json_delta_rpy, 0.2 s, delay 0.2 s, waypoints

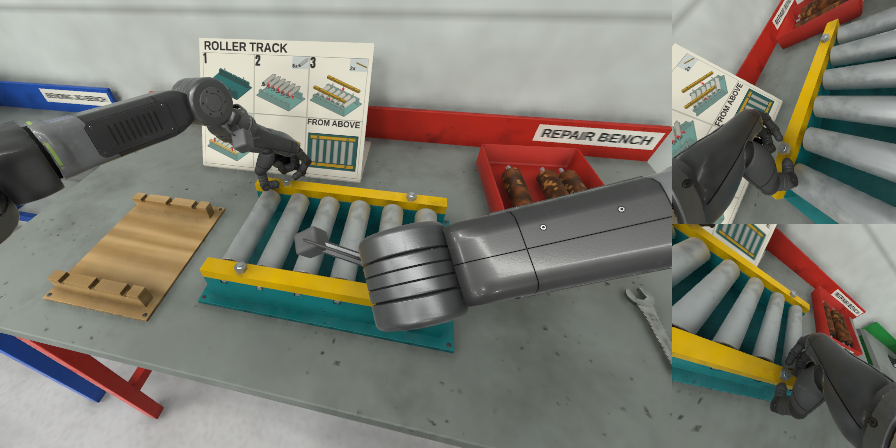R 414 -14 67, 0 0 -100, 97 -25 0, 18, tips 17 24 106, 17 70 108, 6 44 74, -10 39 64, -21 39 58. L 640 235 68, 0 0 -100, -71 70 0, 17, tips 17 -24 107, 17 -70 108, 6 -43 74, -10 -40 64, -22 -39 58. Base. Camera 160 20 461, 69 16 -71, 20 -98 -3

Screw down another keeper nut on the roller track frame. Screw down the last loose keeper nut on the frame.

{"right": {"position": {"x": 1.4, "y": -1.4, "z": 0.4}, "rotation": {"roll": 0.6, "pitch": -0.1, "yaw": 34.7}, "grip": 0.19, "thumb": {"thumb_x": 0.0, "thumb_y": 0.0, "thumb_z": 0.2}, "index": {"index_x": 0.1, "index_y": 0.0, "index_z": 0.2}, "middle": {"middle_x": -0.1, "middle_y": 0.1, "middle_z": -0.8}, "ring": {"ring_x": 0.0, "ring_y": 1.2, "ring_z": 1.4}, "little": {"little_x": -0.1, "little_y": -0.2, "little_z": 1.3}}, "left": {"position": {"x": -2.0, "y": -0.4, "z": 0.0}, "rotation": {"roll": 0.2, "pitch": 0.2, "yaw": 34.7}, "grip": 0.17, "thumb": {"thumb_x": 0.5, "thumb_y": -0.1, "thumb_z": 0.4}, "index": {"index_x": 0.5, "index_y": 0.4, "index_z": 0.0}, "middle": {"middle_x": 0.0, "middle_y": 0.0, "middle_z": 0.4}, "ring": {"ring_x": 0.0, "ring_y": 0.0, "ring_z": 2.0}, "little": {"little_x": 0.3, "little_y": 0.1, "little_z": 0.6}}, "base": {"forward": 0.0, "left": -0.1, "turn_left": 0.0}}
